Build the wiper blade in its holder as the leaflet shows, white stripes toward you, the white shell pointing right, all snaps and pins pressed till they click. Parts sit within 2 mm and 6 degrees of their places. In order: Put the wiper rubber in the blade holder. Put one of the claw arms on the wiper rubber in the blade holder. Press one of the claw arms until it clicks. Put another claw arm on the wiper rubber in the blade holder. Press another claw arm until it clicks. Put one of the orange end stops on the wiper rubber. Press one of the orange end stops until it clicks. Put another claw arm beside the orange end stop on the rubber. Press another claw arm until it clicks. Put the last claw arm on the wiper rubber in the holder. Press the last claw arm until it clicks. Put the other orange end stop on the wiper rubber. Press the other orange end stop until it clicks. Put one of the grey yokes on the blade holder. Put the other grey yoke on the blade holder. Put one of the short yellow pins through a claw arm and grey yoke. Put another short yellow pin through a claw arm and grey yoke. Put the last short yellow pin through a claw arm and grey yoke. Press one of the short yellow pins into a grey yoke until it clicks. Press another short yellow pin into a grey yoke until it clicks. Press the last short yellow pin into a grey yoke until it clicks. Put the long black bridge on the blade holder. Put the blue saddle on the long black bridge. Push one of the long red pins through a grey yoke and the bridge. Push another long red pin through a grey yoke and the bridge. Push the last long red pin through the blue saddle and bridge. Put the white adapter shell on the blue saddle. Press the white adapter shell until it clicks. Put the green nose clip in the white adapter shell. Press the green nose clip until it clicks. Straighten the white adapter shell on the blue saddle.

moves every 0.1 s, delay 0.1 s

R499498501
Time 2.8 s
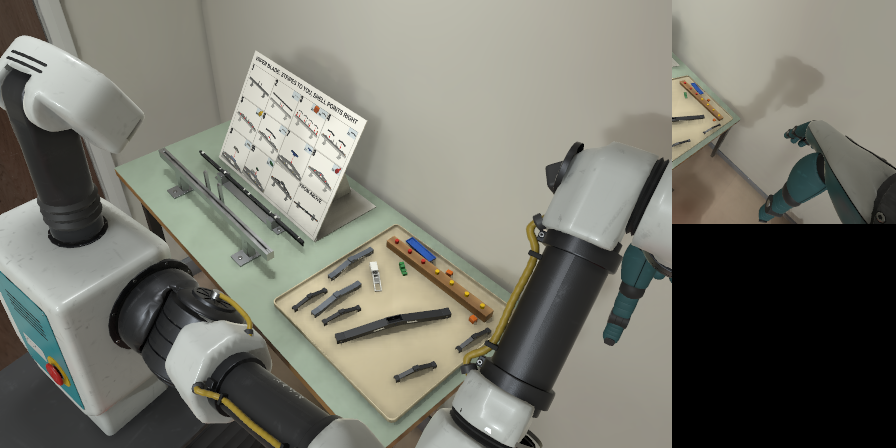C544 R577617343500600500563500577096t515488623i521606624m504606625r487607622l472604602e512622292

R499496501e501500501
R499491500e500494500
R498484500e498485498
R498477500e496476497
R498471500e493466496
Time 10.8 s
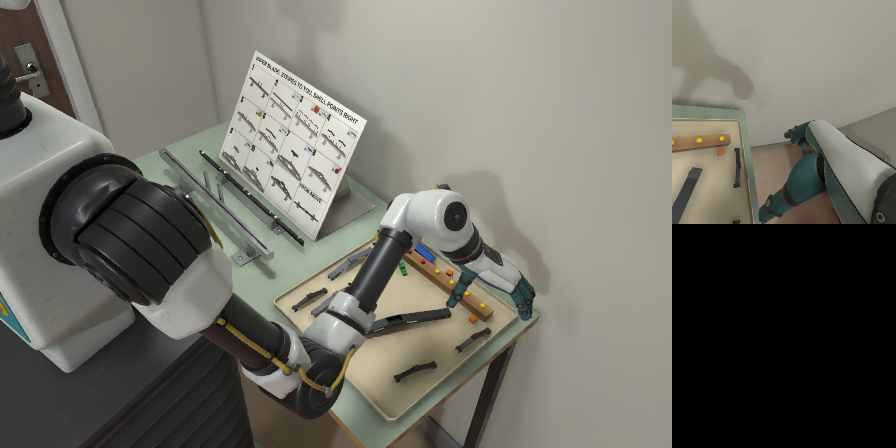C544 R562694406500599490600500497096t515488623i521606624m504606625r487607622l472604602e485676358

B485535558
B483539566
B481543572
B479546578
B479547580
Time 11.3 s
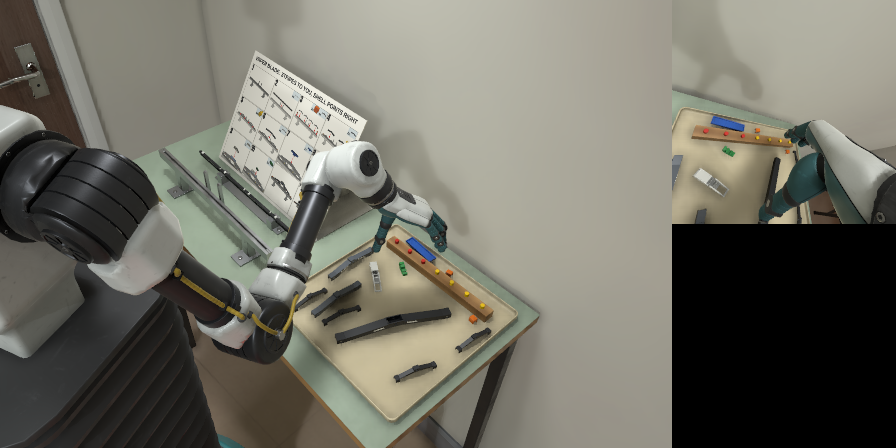C544 R529694444502599490598500520096t515488623i521606624m504606625r487607622l472604602e467676378

R498498499 B479548581
B479547579
B479545577
B481542571
B483539565
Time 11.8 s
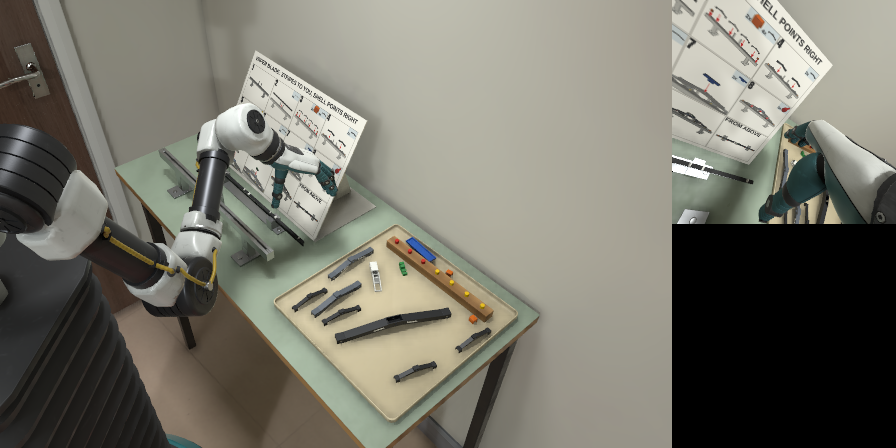C544 R476693478505599491588500548096t515488623i521606624m504606625r487607622l472604602e436676397

B485534557
B488529549
B491523538
B494516526
B496509516
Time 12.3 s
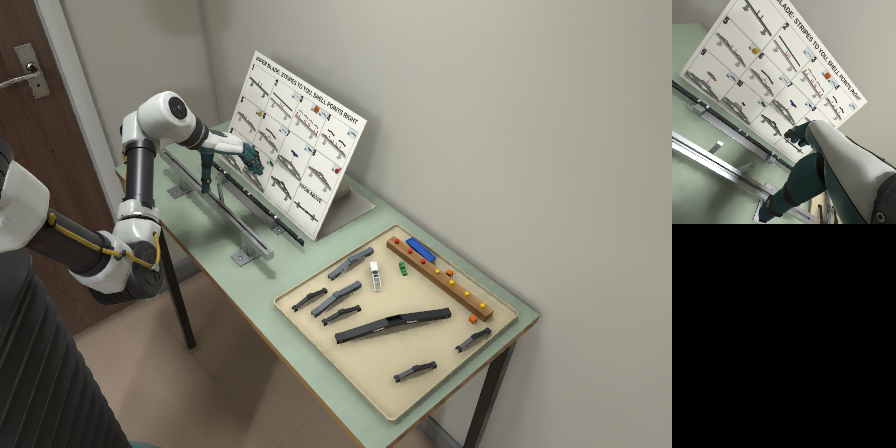C544 R440693491507599492578500563096t515488623i521606624m504606625r487607622l472604602e413675405

hold
hold
hold
hold
hold
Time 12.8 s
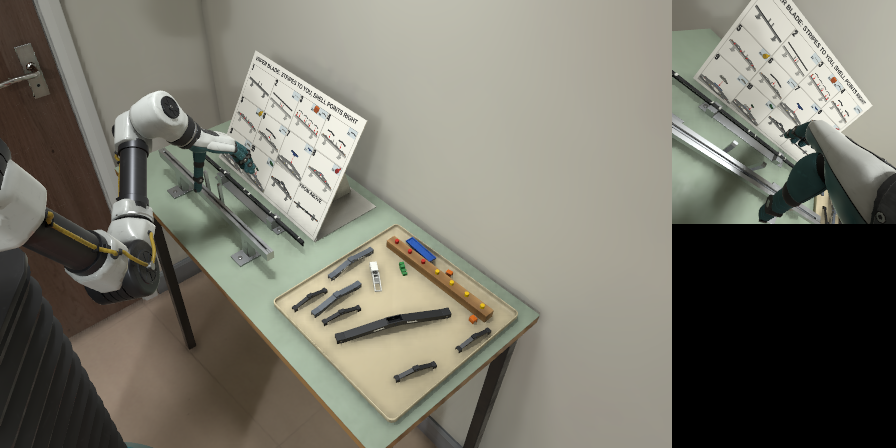C544 R437694492507599492577500564096t515488623i521606624m504606625r487607622l472604602e410675406

R498495501
R500492505
R502490514
R504491524
R506499534
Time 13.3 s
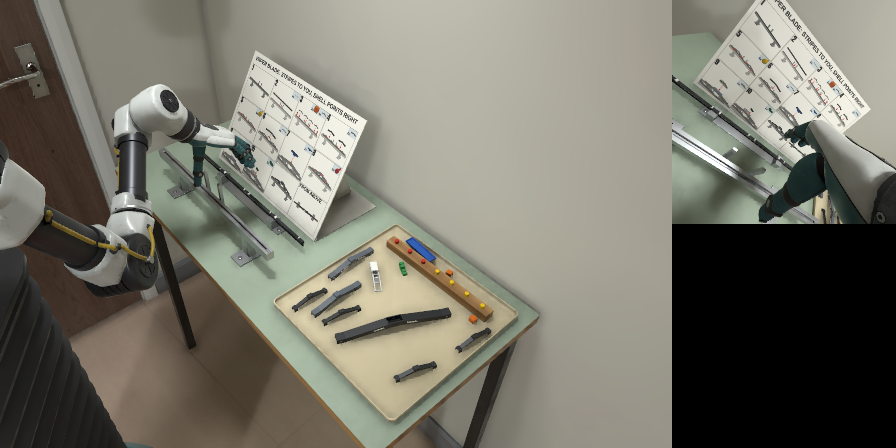C544 R437691496507599492577500564096t515488623i521606624m504606625r487607622l472604602e410674409

R507509537
R508521535
R509529529
R508533521
R506532514
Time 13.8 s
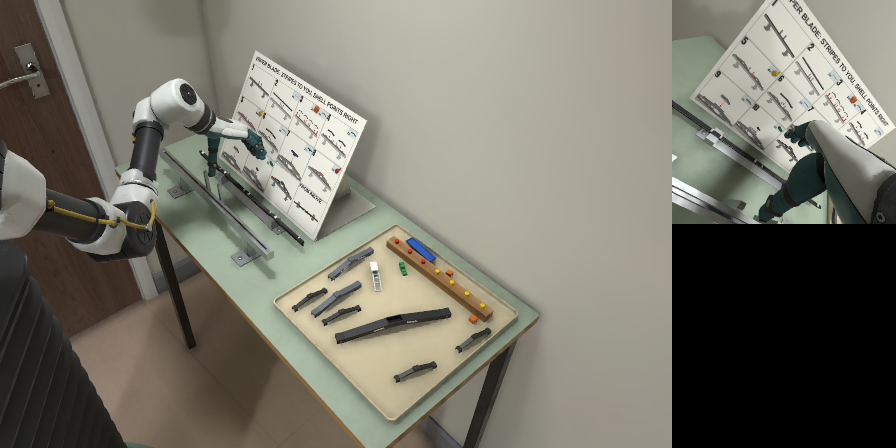C544 R441700512507599491577501564096t515488623i521606624m504606625r487607622l472604602e407668422

R504524507
R501514502
R500505500
R499501499
hold
